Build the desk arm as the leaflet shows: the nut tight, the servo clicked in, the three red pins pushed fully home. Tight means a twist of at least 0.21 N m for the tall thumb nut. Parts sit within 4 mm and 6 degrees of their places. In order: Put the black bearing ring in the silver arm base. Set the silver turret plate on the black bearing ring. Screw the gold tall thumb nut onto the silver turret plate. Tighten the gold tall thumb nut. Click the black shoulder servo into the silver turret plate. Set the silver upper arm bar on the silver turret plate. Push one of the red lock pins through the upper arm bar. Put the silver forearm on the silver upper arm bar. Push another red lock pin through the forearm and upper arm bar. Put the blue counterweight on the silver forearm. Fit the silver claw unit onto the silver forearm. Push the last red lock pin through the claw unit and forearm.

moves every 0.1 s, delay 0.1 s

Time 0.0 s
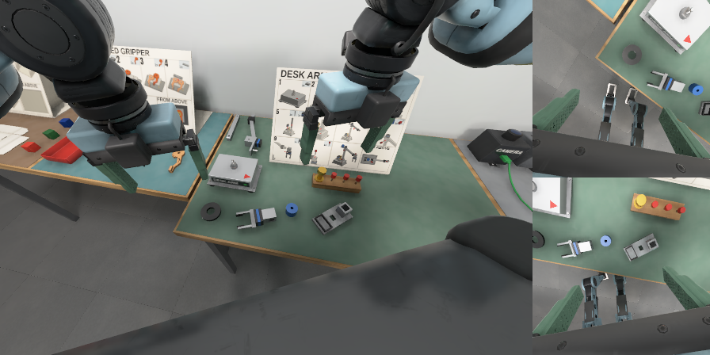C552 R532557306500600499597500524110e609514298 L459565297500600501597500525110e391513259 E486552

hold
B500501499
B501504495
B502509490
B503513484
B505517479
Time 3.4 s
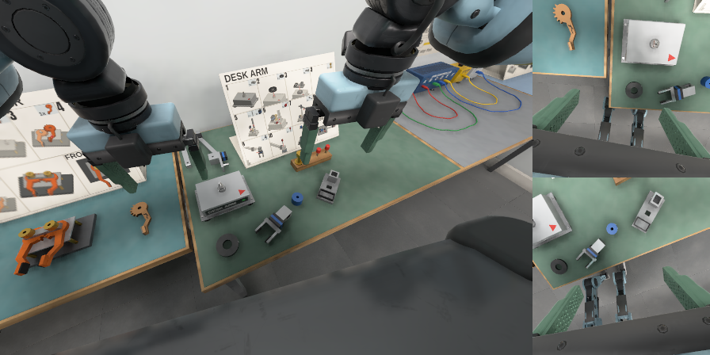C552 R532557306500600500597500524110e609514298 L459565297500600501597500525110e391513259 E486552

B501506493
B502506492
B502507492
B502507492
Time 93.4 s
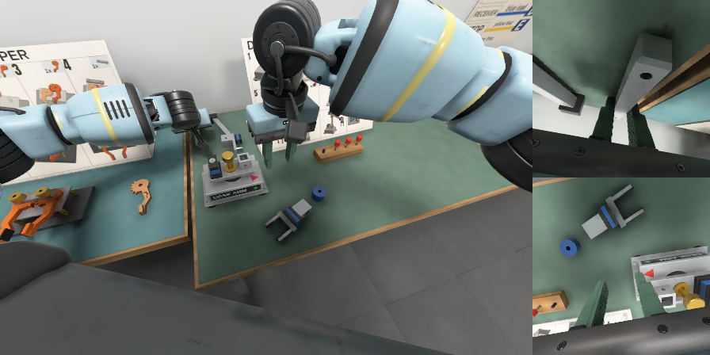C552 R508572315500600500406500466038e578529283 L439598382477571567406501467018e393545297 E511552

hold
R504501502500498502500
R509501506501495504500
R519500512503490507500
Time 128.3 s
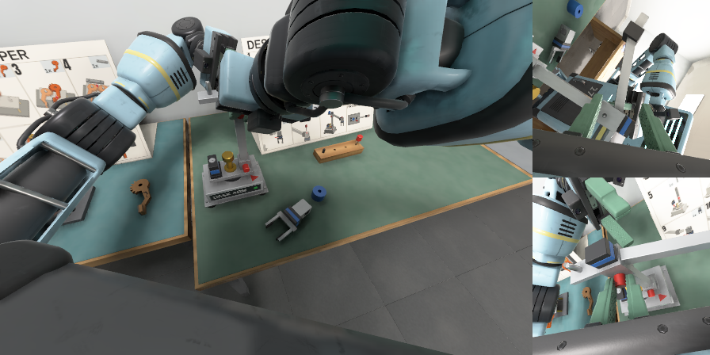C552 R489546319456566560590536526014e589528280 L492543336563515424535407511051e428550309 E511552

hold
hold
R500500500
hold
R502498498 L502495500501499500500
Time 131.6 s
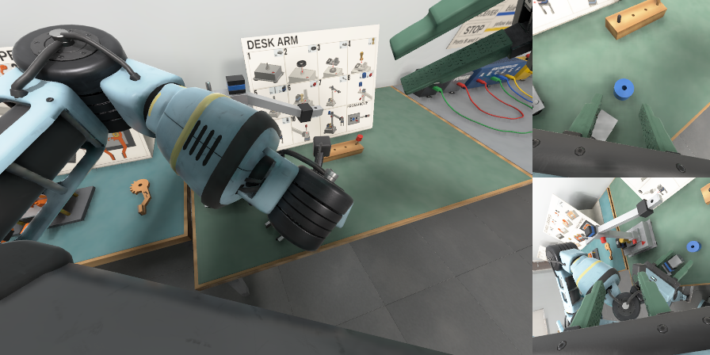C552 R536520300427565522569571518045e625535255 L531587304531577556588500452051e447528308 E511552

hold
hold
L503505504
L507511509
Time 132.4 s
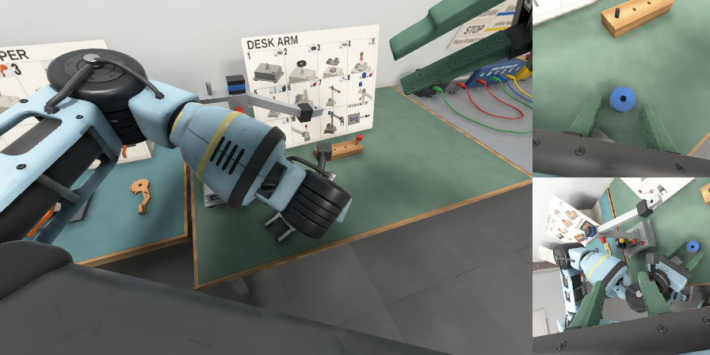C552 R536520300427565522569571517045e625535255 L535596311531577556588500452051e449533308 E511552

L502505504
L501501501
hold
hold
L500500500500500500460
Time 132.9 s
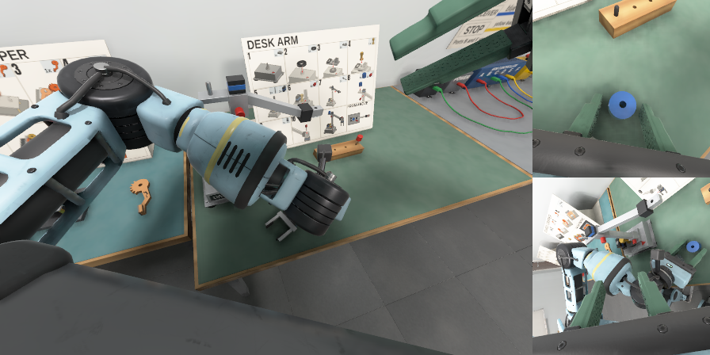C552 R536520300427565522569571518045e625535255 L536598312531577556588500452051e450535308 E511552

L500500500500500500460
L500500500500500500460
L500500500500500500464
hold
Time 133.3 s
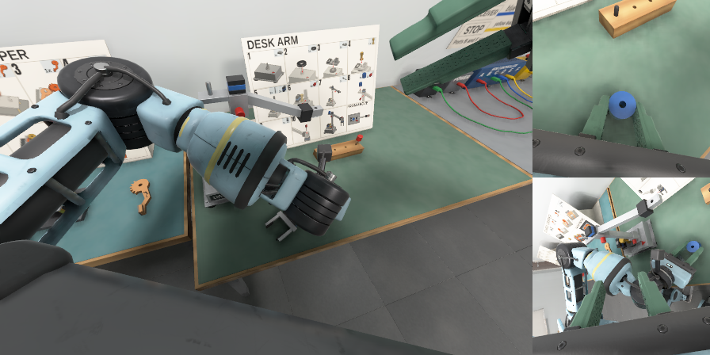C552 R536520300427565522569571518045e625535255 L536598312531577556588500452032e450535308 E511552

hold
L500499500
L500493500e501492499
L499484500
L497474499
L494467498
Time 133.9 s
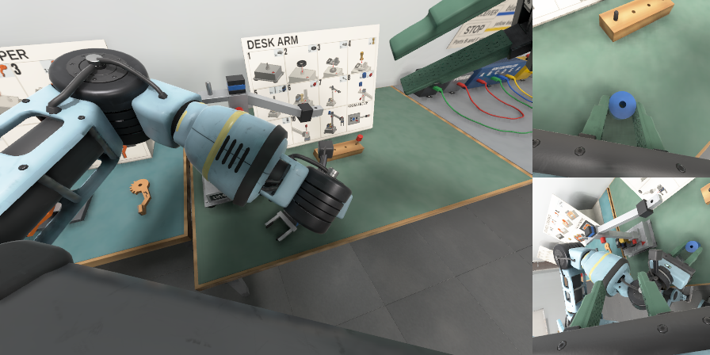C552 R536520300427565522569571518045e625535255 L536594312531577556588500452032e449532308 E511552

L485464496500501500500e482476498
L475463494e474474497
L465463491500502500500e463476496
L457465489500503501500e454479494
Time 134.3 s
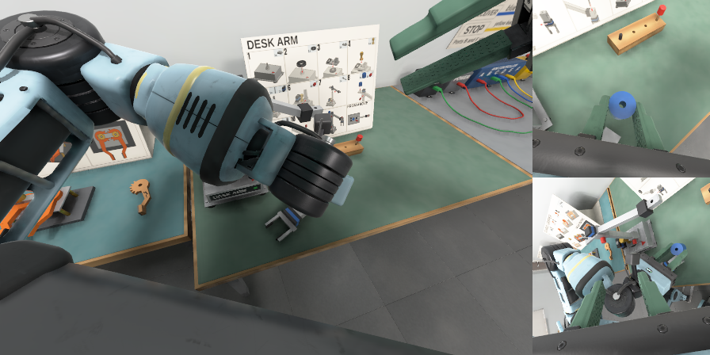C552 R536520300427565522569571518045e625535255 L531581311532577556587500451032e441523307 E511552

L454466489500503501500e450479490
L453466489500502501500
L453465490499502501500
L453464492499503501500
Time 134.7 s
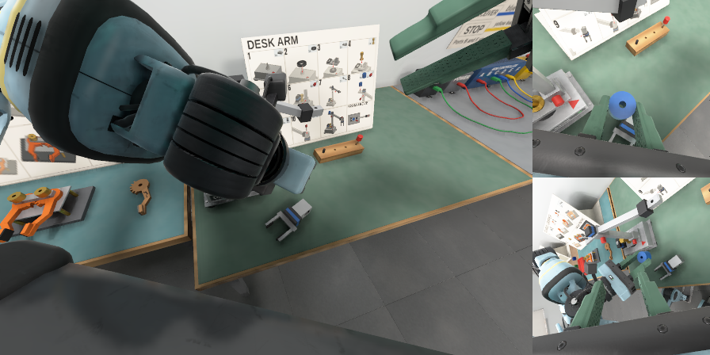C552 R536520300427565522569571518045e625535255 L510564305534577555585500447032e420514303 E511552

L454463494500503501500e443490473
L456462496500504501500e446494469
L460459501500504500500e453506473
L464458507499505500500e462513478
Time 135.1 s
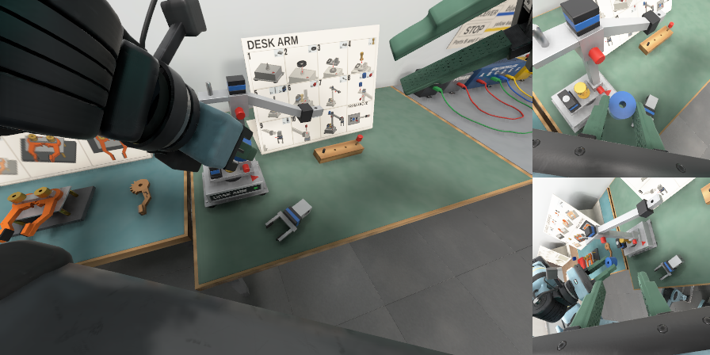C552 R536520300427565522569571518045e625535255 L490548302536577552582501443032e396510292 E511552

L472458517499505501500e475507483
L482458526500506501500e488501490
L494464532500506501500e499498499
L502474533500505500500
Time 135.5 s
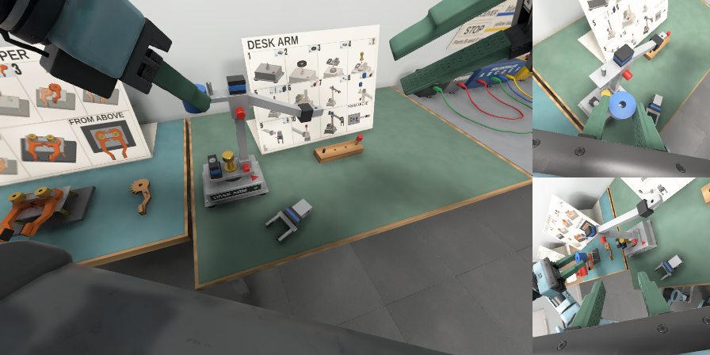C552 R536520300427565522569571518045e625535255 L477529309539578549577501436032e384514285 E511552

L505490528500504500500
L505502521501503500500
L503510511
L501513504
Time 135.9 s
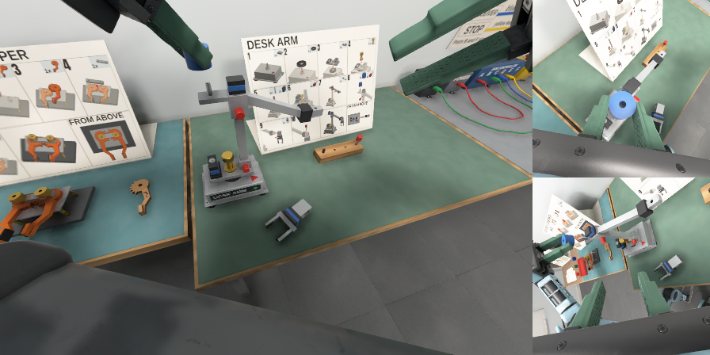C552 R536520300427565522569571517045e625535255 L479524321542578546573501431032e387514287 E511552

L500509500
hold
hold
hold
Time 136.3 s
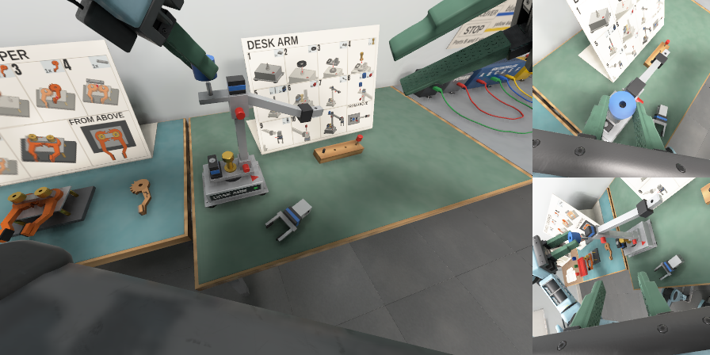C552 R536520300427565522569571518045e625535255 L479528322542578546572502431032e386516288 E511552

L500500500
L501502502500500499500
L501503502
L500504501500500499500
L500505500
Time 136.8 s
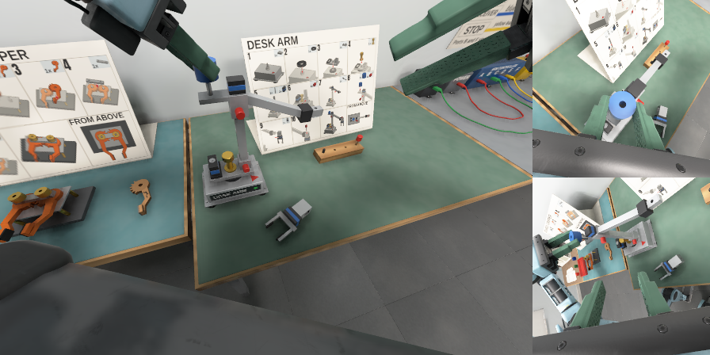C552 R536520300427565522569571518045e625535255 L479529322543578546572501431032e386517288 E511552

L499505500
L499505500
L500505500
L500505500
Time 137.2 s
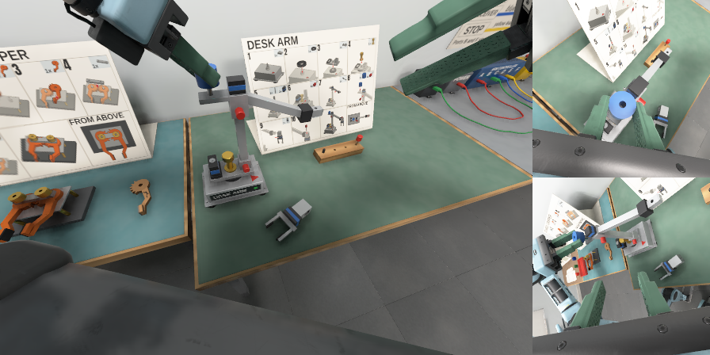C552 R536520300427565522569571518045e625535255 L479531322543578546573501431032e385518288 E511552

L500504500
L500504500
L500505500
L500505500
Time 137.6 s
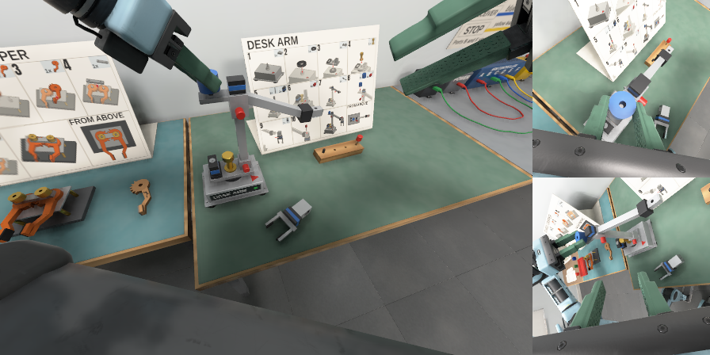C552 R536520300427565522569571518045e625535255 L479533322543578546573501431032e385519288 E511552

L500505500
L500505500
L500505500
L500504500
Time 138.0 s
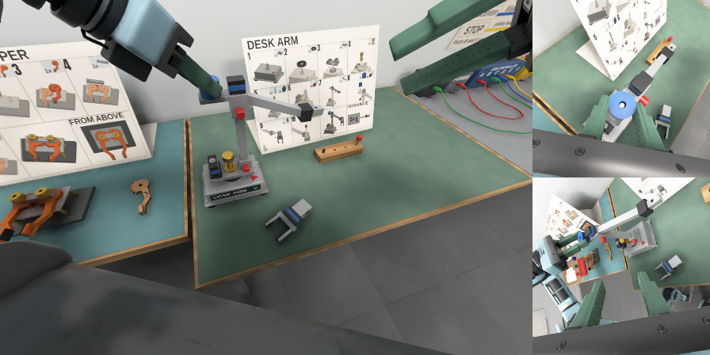C552 R536520300427565522569571518045e625535255 L479535323543577546573501431032e384520288 E511552

L500500500
hold
hold
hold
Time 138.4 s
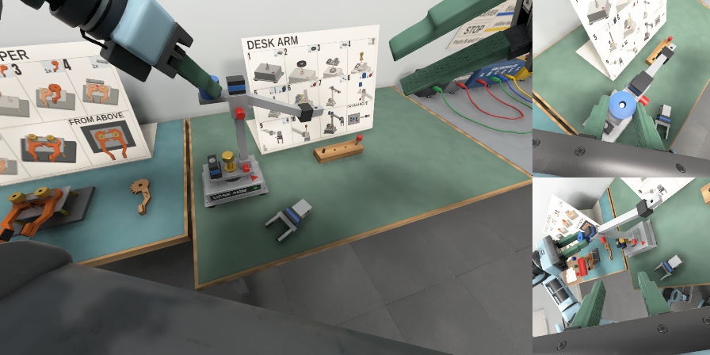C552 R536520300427565522569571518045e625535255 L479535322543578546573501431032e384521287 E511552

hold
L500500501500500500525
hold
L500500500
hold
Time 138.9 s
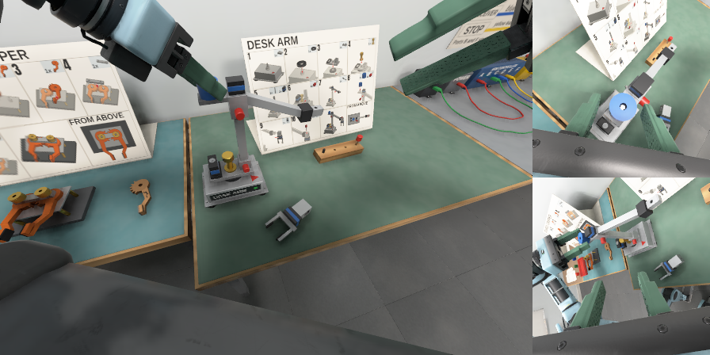C552 R536520300427565522569571518045e625535255 L479535323543578546573501431057e384521287 E511552

L499498498
L496493496
L492491491
L489494484498501502500
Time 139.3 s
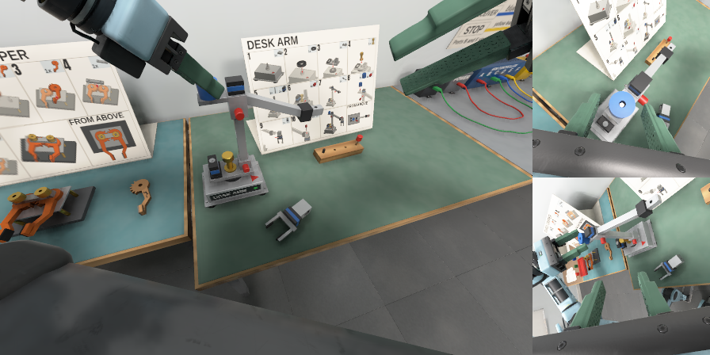C552 R536520300427565522569571518045e625535255 L478533321543577546573501431057e384520287 E511552

L490503478496503504500
L496517472495505505500
L506530468494505506500
L520538467494504506500e517497513
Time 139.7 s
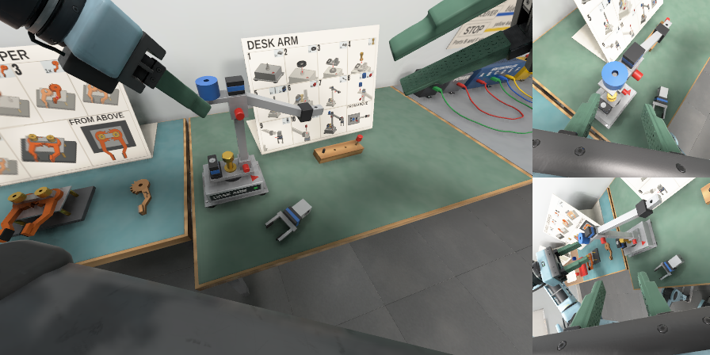C552 R536520300427565522569571518045e625535255 L475537311541582540569501428057e381520285 E511552

L532541470495504506500e528495522
L539541473496504505500e540496528
L542540475496503503500
L542539477497502502500
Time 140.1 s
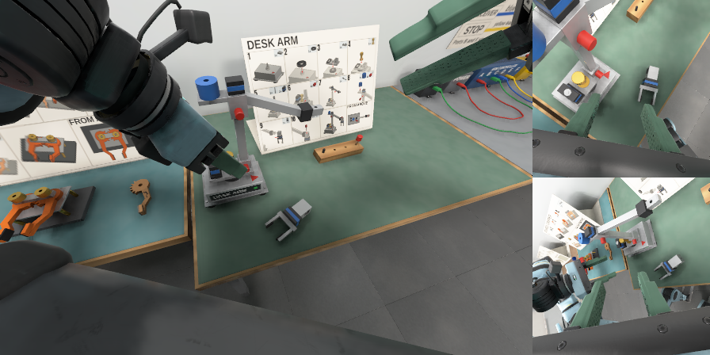C552 R536520300427565522569571518045e625535255 L490555298536588531565501424057e393519293 E511552

L541539480497502502500
L537539486498502502500
L530539494499502501500e538516514
Re499501501 L522537502499501500500e524518509
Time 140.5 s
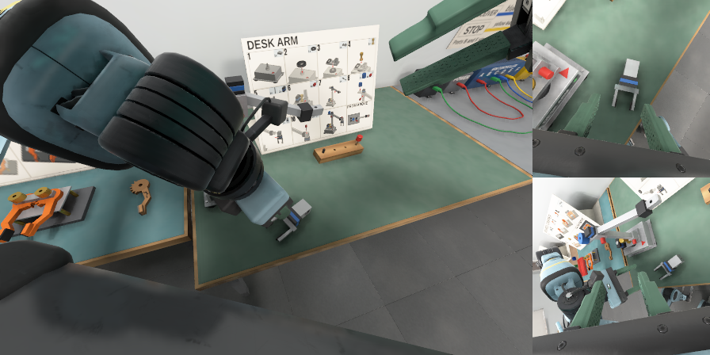C552 R536520300427565522569570518045e625535255 L507573290533590527562500422057e415523305 E511552

L515532507
L510525507
L506517505
hold
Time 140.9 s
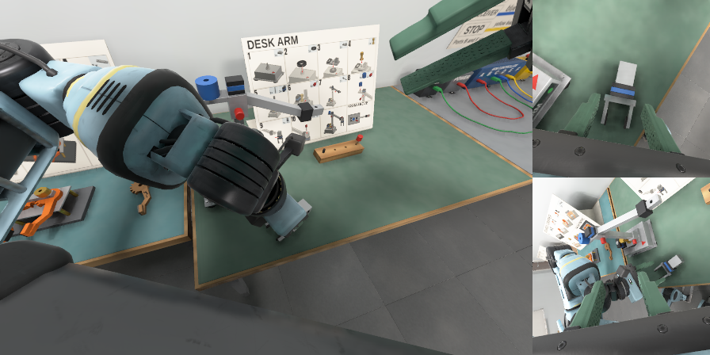C552 R536520300427565522569571518045e625535255 L513585292533591526562500422057e424530308 E511552

L500501501
hold
hold
L504506502
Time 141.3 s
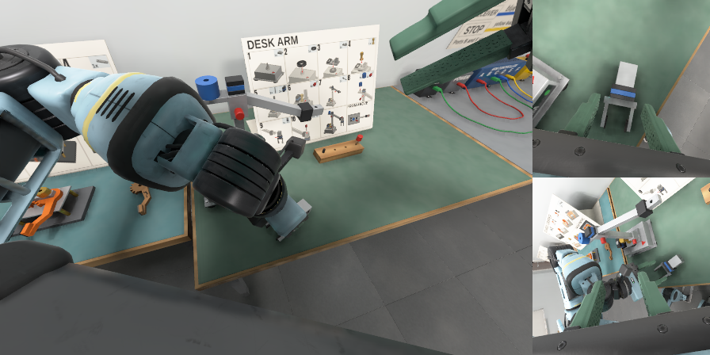C552 R536520300427565522569571518045e625535255 L513586293534590526562500422057e424532308 E511552

L508513505500499500500
L510521507
L511524507
L508520505
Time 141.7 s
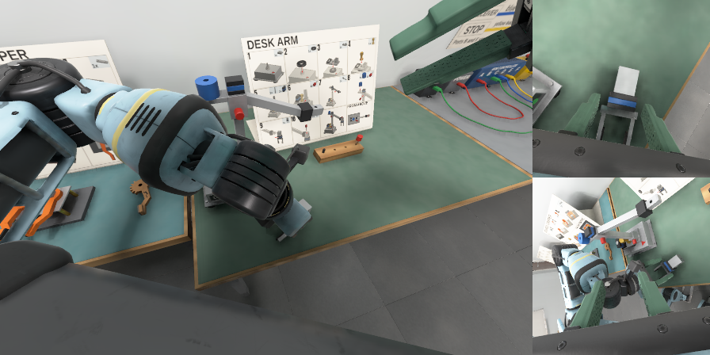C552 R536520300427565522569571518045e625535255 L516592295533591527563500422057e427535309 E511552

L505513504
L502506502
hold
hold
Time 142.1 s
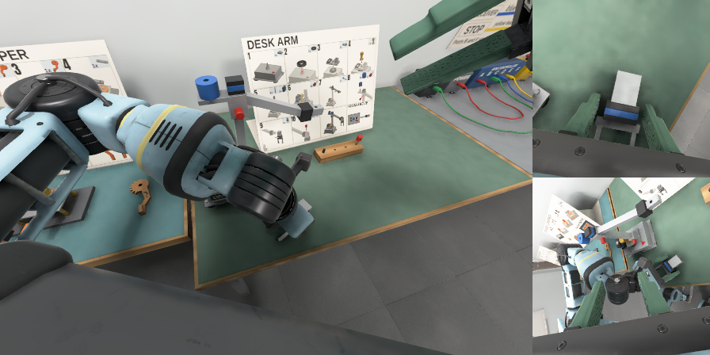C552 R536520300427565522569571518045e625535255 L519598297533591527563500422057e429540309 E511552

hold
L500500500500500500460
L500500500500500500460
L500500500500500500460
L500500500500500500460
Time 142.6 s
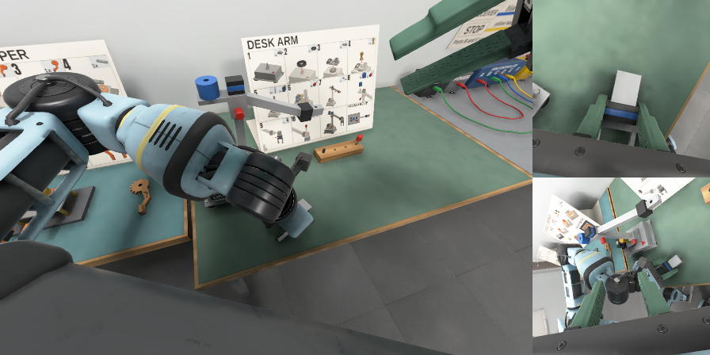C552 R536520300427565522569571518045e625535255 L519598297533590527563500422039e429540309 E511552

Le500496500
hold
L500496500
L500490500
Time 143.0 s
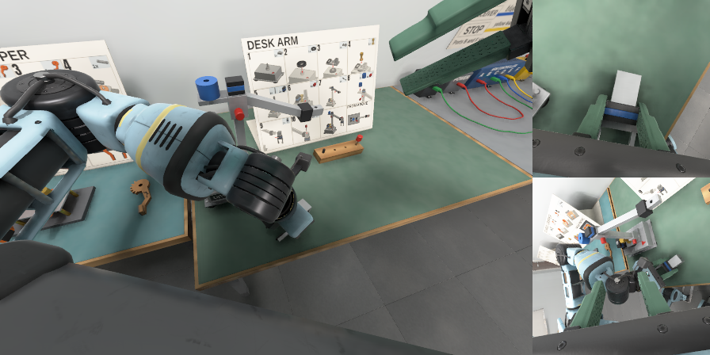C552 R536520300427565522569571518045e625535255 L519598297533591526563500422039e429539309 E511552

L501479502500502497500
L501468503500505494500
L500457505501508490500
L500448507502511485500e464485491
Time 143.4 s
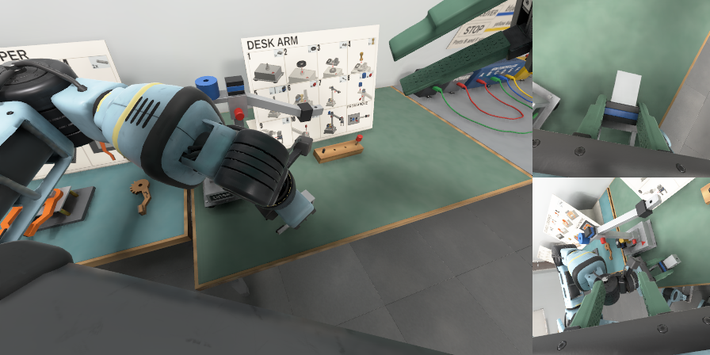C552 R536520300427565522569571518045e625535255 L519587298540588525558496419039e425535309 E511552

L500442509502512482500e458489489
Re500499500 L500438509502513480500e459494486
R499498502497499500500 L500436509503514479500e463498486
R498495506493497501500 L500436509504513479500e469499487
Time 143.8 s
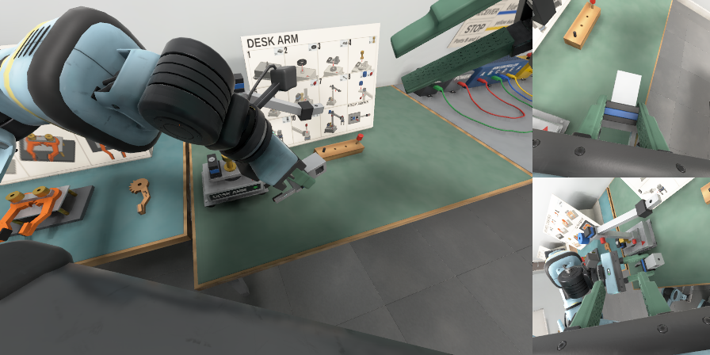C552 R535520300427565522569571517045e625535255 L519561301567572518539486409039e409531304 E511552

R496494511487495501500 L499440509504512479500e476504489
R495488516482493500500 L499441509505511480500
R493488517480493500500 L499450508504509483500
R491490515481493500500 L499463506503507487500
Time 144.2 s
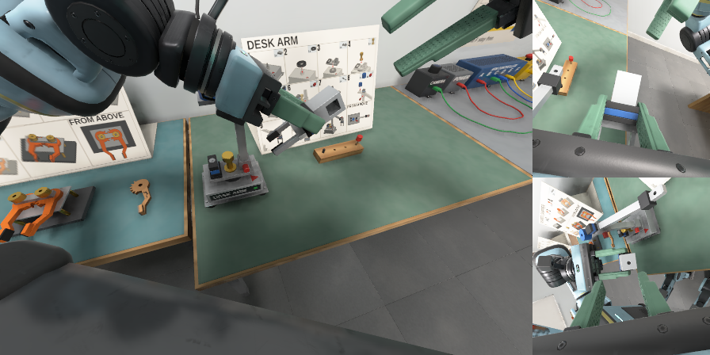C552 R534517305426567504567574509045e618532262 L518537305585551509520484403039e398531299 E511552

R492494512485494500500 L499477503502504492500
R492497507490497500500 L500490501
R494500503495499500500 L501498500500500499500
hold
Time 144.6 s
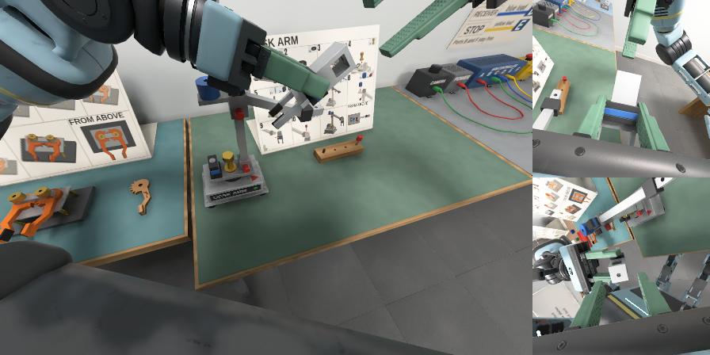C552 R530514310427566482567574497045e606528271 L518526306592539505512485402039e396534299 E511552

R500501500
R500501500500500500500
R500500500
R497502499
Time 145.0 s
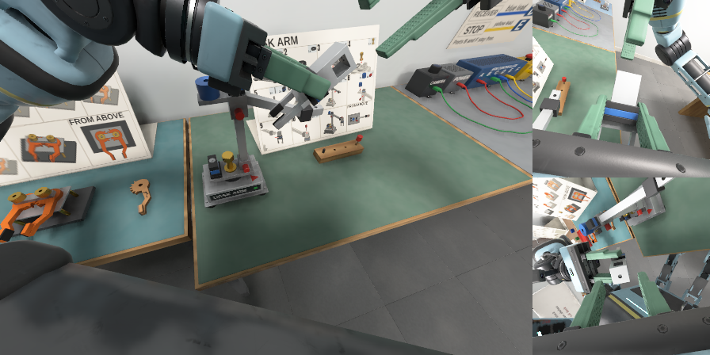C552 R530514310427565481567574496045e605528271 L518526306592539505512485402039e396534299 E511552

R491507497
R484513496
R479516494499500500500
R480515494
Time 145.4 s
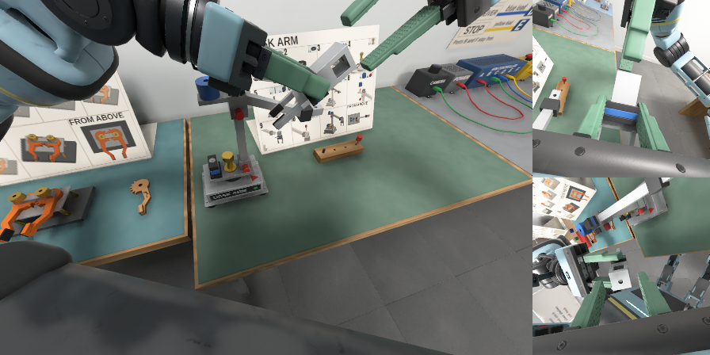C552 R525518309427565481567574496045e605530272 L518526306592539505512485402039e396534299 E511552

R486511496
R492506498
hold
hold
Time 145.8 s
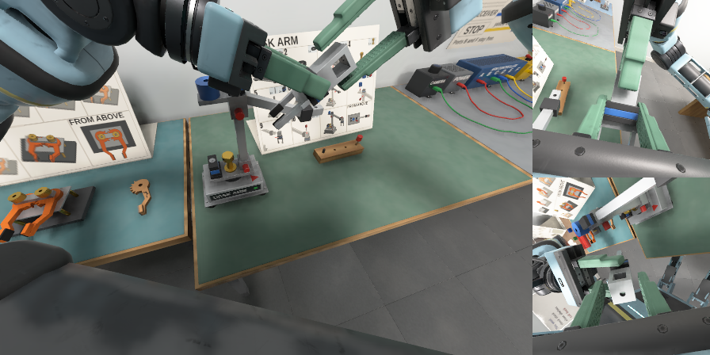C552 R519522307427565481567574496045e604533273 L518526306592539505512485402039e396534299 E511552

hold
R501500500500500500460
R500500500500500500460
R500500500500500500461
hold
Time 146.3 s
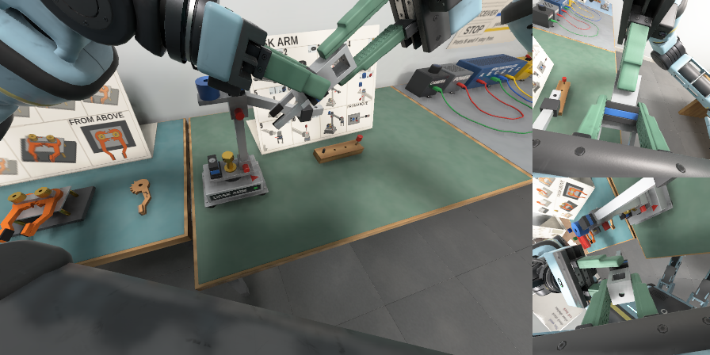C552 R519522307427565481567574496028e604533273 L518526306592539505512485402039e396534299 E511552

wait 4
L500500500500500500513
hold
hold
hold
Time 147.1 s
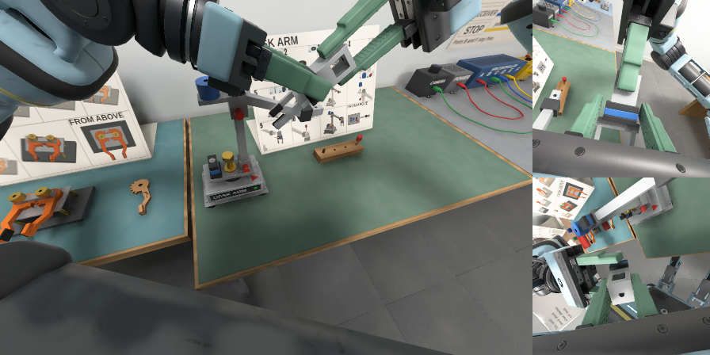C552 R519522307427565481567574496028e604533273 L518526306592539505512485402050e396534299 E511552

L498499500
L494497499
L487495499
L479492499e483497489
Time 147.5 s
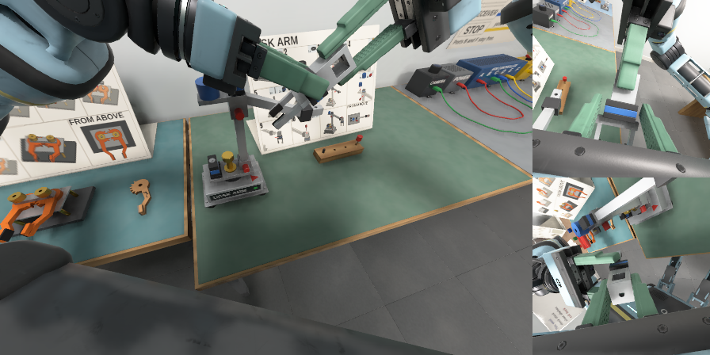C552 R519522307427565481567574496028e604533273 L516525306592539505512485402052e395534298 E511552

R506500502498502498500 L477490499
R516501505495506493500 L479490499
R529504510492512487500e509483492 L485494499
R540506514489518482500e510476489
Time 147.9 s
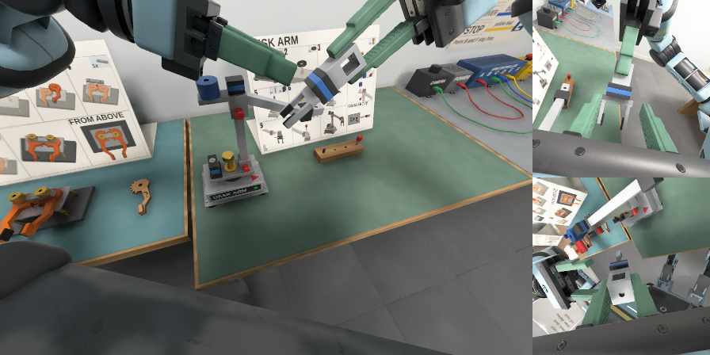C552 R524523309431570482572568488028e605531272 L507521306592539505512485402052e388533293 E511552

R545510519487523478500
R543515523487527475500
R533521526489530474500
R521528529491532475500e489478500
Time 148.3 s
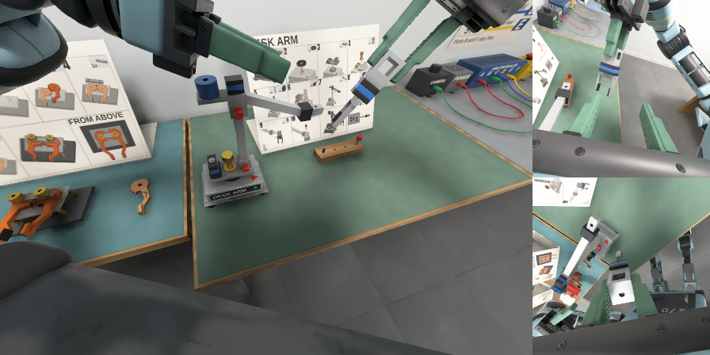C552 R541527316449585488579541455028e607521269 L506521305592539505512485402052e387533292 E511552

R509535531493532476500e481481506
R498540533496532477500
R488542531499529479500
R482538527501525483500
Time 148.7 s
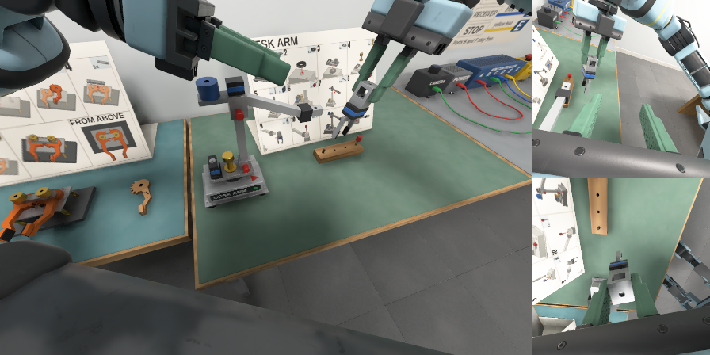C552 R546545331483598496551505414028e599515272 L506522306592539505512485402052e387534293 E511552

R480528519501519488500
R482518510501512492500
R487510505501506496500 L500499500
R494504502
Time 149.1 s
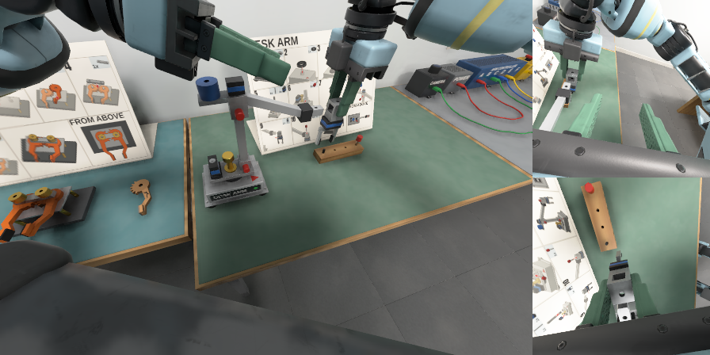C552 R539555338498600499530500405028e586516278 L506522306592539505512485402052e387534292 E511552

hold
hold
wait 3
R499500500
R498500500
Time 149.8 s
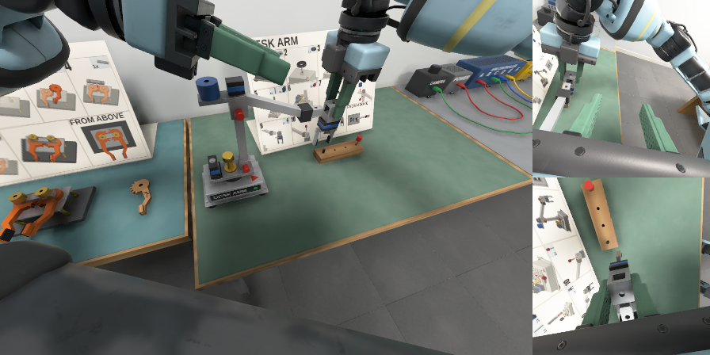C552 R538556339499600500528500404028e585517278 L506521306592539505512485402052e387533292 E511552

R497500500
R496500500
R495500499
R494500498
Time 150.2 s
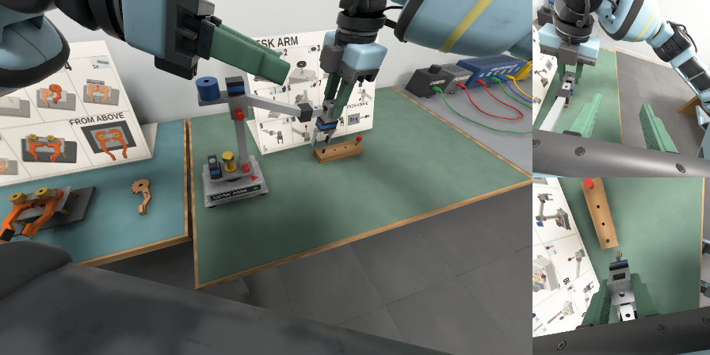C552 R537556339499600500528500404028e584517279 L506521306592539505512485402052e387534293 E511552

R494499498
R494499498
R494499498
R494500498500500500500
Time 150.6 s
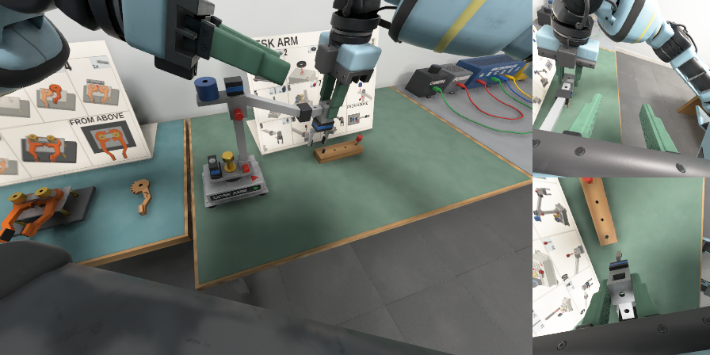C552 R534556338499600500528500404028e583517279 L506521306592539505512485402052e387534292 E511552

R500500500
hold
R500500500
hold
